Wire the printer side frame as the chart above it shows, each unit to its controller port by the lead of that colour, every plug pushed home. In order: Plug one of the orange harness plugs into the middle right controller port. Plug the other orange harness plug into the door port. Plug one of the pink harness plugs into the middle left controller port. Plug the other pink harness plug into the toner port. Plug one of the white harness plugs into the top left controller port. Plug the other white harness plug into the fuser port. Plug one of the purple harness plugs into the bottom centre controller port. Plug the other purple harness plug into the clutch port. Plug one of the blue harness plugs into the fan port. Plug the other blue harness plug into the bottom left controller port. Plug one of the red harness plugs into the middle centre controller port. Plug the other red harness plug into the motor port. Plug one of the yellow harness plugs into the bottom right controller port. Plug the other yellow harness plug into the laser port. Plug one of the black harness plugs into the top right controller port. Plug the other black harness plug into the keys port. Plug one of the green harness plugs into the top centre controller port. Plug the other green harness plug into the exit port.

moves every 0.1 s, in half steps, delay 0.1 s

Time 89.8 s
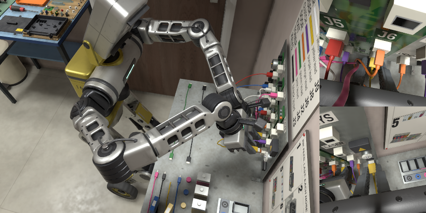C554 R557683341555582486475500403015e462645317 L575716372556581486475500403025e527659449

L464458504
L432446506
R501498502 L407446508
R505500511 L396450513e480440518
R509500528 L405454524
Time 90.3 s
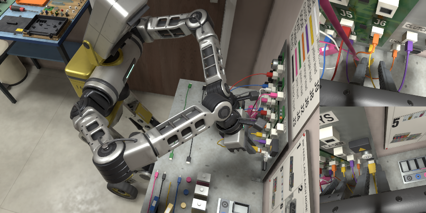C554 R557683341555582486475500403015e462645317 L562706373556581485475500403025e525650452

R518500557 L448468553
R529500577e544480545 L493484576
R535504568 L515494571
R529506541 L513498546
R517506515 L506500520
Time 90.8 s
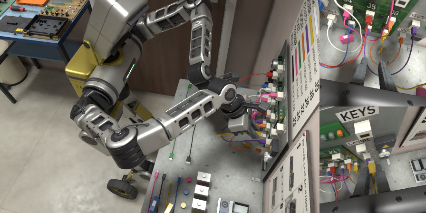C554 R563683355555582485475500403015e471642326 L551698387556581485475500403025e525640465

hold
hold
hold
R500500500
hold
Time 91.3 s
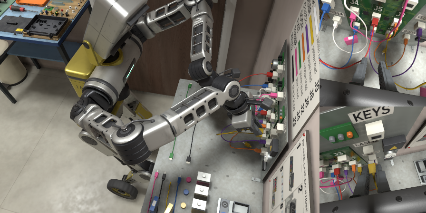C554 R565684357555582486475500403015e473642328 L552698389556581485475500403025e525640468

R503500501
R511498498
R518498495
R518500495
R516500495
R514498496499500498500
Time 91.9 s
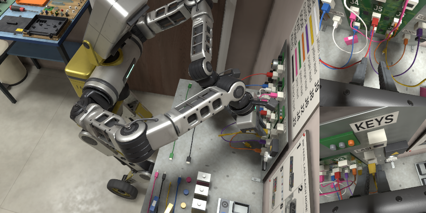C554 R569683356555582486475500403015e475643329 L552698389556581486475500403025e525640468

R515498497
R517498496 L500500500
R518498495
R516498495
R514500496
